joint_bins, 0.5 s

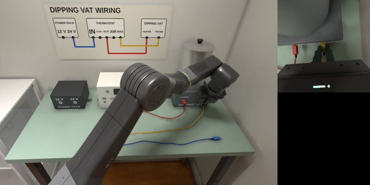R joints 23 57 35 21 74 -55, 757 -275 56, 37 21 -91, 49 -87 -1, 12. Torso joints 283. Camera 43 -270 593, 71 35 -61, 45 -89 2

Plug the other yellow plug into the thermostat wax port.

129 126 129 128 129 128 65 128
